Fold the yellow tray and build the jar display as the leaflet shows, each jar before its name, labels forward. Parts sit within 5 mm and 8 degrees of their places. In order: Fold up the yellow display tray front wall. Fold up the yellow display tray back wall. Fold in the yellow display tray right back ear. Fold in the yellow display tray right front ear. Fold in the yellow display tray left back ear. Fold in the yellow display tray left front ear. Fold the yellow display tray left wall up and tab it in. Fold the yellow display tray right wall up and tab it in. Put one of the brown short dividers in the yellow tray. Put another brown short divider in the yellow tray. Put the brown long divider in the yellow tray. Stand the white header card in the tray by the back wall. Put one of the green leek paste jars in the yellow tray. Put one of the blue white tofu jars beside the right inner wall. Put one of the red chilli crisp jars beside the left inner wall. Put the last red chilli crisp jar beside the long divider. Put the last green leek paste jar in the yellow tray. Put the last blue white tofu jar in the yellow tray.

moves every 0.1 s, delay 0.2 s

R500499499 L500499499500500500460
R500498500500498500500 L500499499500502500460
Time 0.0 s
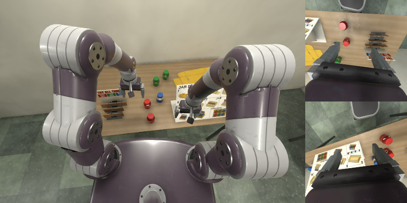C559 R549664321500600500400500503094e550544291 L477650347500600500400500503094e466541301

R500497502500495500500 L499500500500505500460
R500496503500491500500 L499499501500508500460
R500495505500487500500 L499499501500511500460
R500494506500485500500 L498498502500513500481
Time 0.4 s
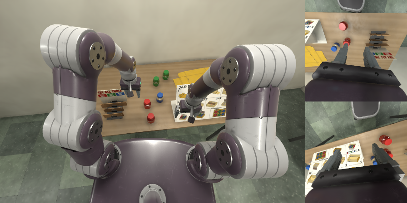C559 R549663322500600500400500496094e550543291 L477650347500600500401500510019e466541302

R500494506500485500500 L497498502500514500500
R500494506500485500500 L497498502501514500500
R500494506501486500500 L498498502501513500500
R500494507501486500500 L498498502500513500500
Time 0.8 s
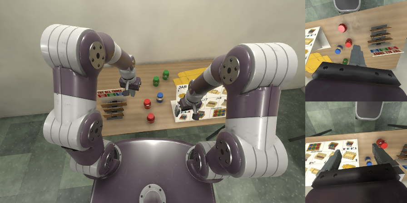C559 R549660325500600500404500473094e550543291 L476650349500600500405500530000e466541302

R500495507500485500500 L498498502500513500500
R500495506500485500500 L498498503500514500500
R500495506500485500500 L499498503500514500500
R500494506500485500500 L499499503500513500500
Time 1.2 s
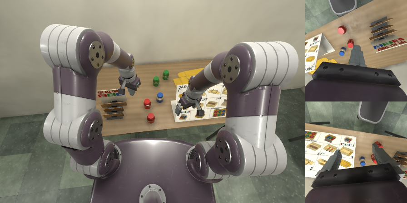C559 R549658329500600500412500453094e550542291 L475649350500600500413500549000e465542303

R500494506500486500500 L498499502500513500500
R500494506500486500500 L498499502500513500500
R499493506501485500500 L498499502501513500500
R499493507501485500500 L498499503501514500500
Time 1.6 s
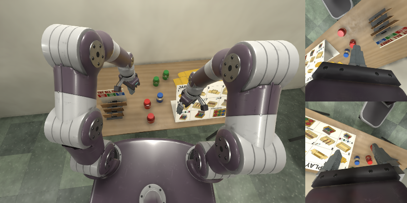C559 R549656332500600500424499435094e550542292 L475649352500600500424500565000e465542304

R500495507500486500500 L498498502500513500500
R501495506500485499500 L499498502500513500500
R501495506500485500500 L499498502500513500500
R500495505500485500500 L499498502500514500500
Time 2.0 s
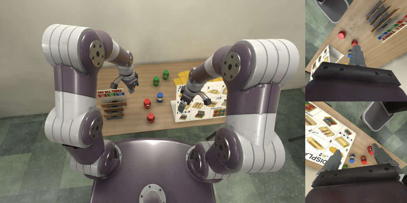C559 R549654335500600500441500419094e550542292 L474649353500600500439500579000e465542304

R500495505500486500500 L498499502500514500500
R500494506501486500500 L498499503501513500500
R500494506500486500500 L498498503501513500500
R499494507500485500500 L498498502500513500500
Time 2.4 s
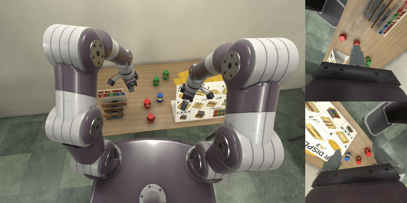C560 R549652338500600500460500408094e550542293 L474648355500600500456500590000e464543305

R499495508501485500500 L497498502500513500500
R499495507500485500500 L498499502500513500500
R500495506500486500500 L498499502500513501500
R500495505501487500500 L499499502500513501500
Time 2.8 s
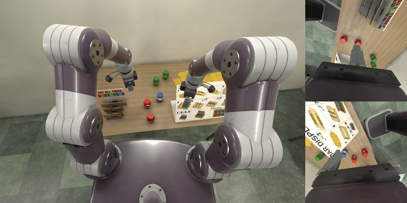C560 R549650342500600500482500402094e550542294 L473648356500600500475500597000e464543305

R500495504500487500500 L499498502500512500500
R499496504500489500500 L499498501500509500500
R499497503500493500500 L499499500501506500500
R500498501500496500500 L499499499501504500500
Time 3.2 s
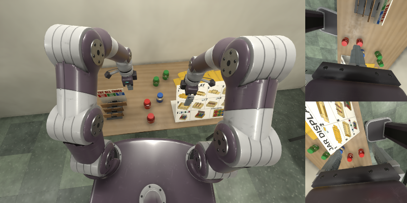C560 R549648344500600500501500400094e550542295 L472648357500600500492500600000e464544306

hold
L500499499
hold
hold
hold
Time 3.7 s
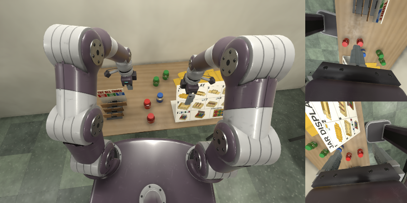C560 R549648345500600500505500400094e550542295 L472648358500600501496499600000e464543306

hold
R499498497 L499499498
hold
L500498498
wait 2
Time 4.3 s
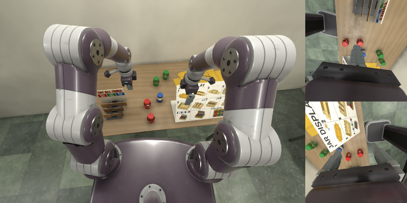C560 R549647344500600500505500400094e550542294 L472648357500600501496499600000e464543306

L500500499 B500499500
B501495501
B502486503
B503477506
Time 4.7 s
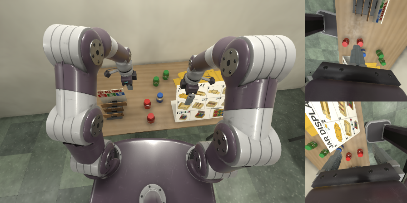C560 R549647344500600500505500400094e551542294 L472647357500600501496499600000e465543306

B504468508
B505459509
B506451511
B507446513
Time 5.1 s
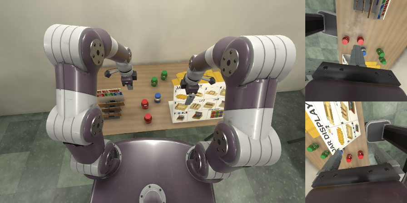C559 R550647344500600500505500400094e554542295 L473648357500600501496499600000e468543306

B508440514
L500499499 B508436515
B509433515
B509431516
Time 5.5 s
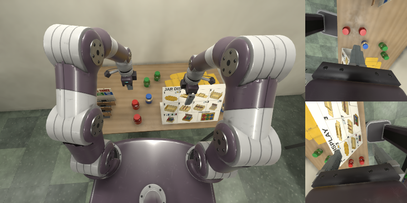C559 R549647344500600500505500400094e554542295 L472648357500600501496499600000e467543306

B509431516
B509432516
B509434515
B508437514
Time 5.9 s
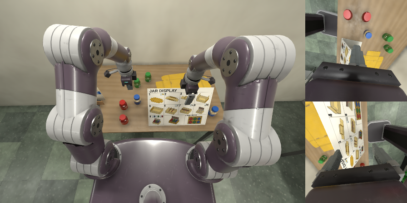C559 R549647344500600500505500400094e553542295 L472647357500600501496499600000e467543306

B507443513
B507450512
B506457510
B505464509
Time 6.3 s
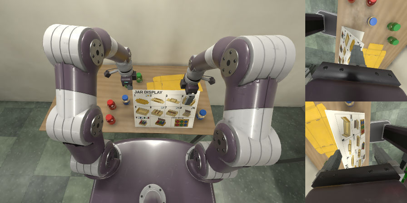C560 R548648344499600500505500400094e551542295 L472647357499600501496499600000e465543306

B503472507
B502481504
B501491502
hold
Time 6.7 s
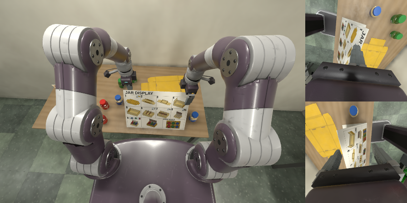C560 R548648344499600500505500400094e550541294 L471647357499600501496499600000e463543305

hold
B501499500
B508497500
B519494499
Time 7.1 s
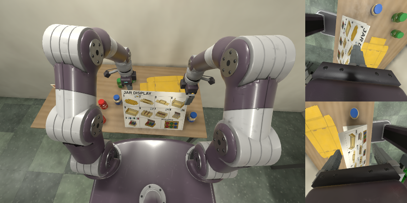C559 R549647344500600500505500400094e551542295 L472647357500600501496499600000e464543306

B531490499
B542486499
B549484498
B555482498
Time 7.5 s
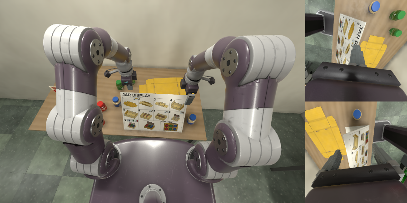C559 R549647345500600500505500400094e552542299 L472647358500600501496499600000e465543311

B559481498
B558481498
B556482498
B551484499
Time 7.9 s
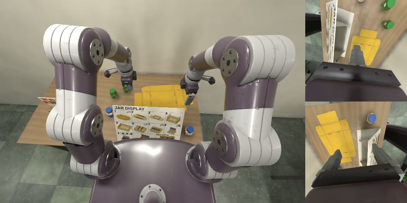C560 R549647344500600500505500400094e551542297 L472647357500600501496499600000e465543309

B544486499
B534489499
B522493499
B511497499
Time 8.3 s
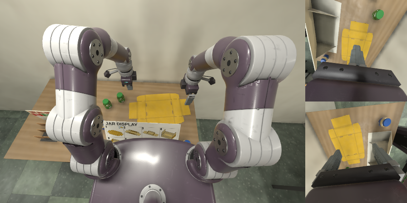C560 R549648343499600499505499400094e550541294 L472648356500600500496500600000e464543305

hold
hold
hold
hold
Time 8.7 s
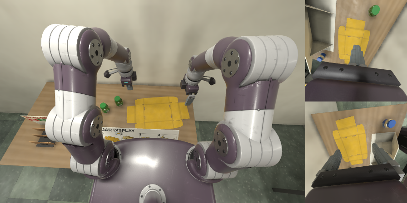C560 R549647343500600500505500400094e550541293 L472647356500600501496499600000e464543305

hold
hold
hold
hold
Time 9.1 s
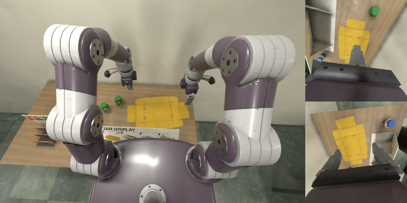C560 R549648344500600500505500400094e550542294 L472648357500600500496500600000e464543305

R496505496 L504505498500500499500
R492513496 L510513498500500497500
R487520496501500500500 L516521499500500496500
R484524494 L519526499501500495500
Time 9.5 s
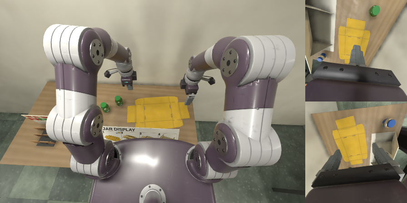C559 R548649344500600500505500400094e549543296 L473649357501600500496500600000e465545308

R483526493501499500500 L520528498501499494500
R483527492 L520528497501499493500
R483527493 L519528498501500494500
R484528493501500501500 L518528499501500494500
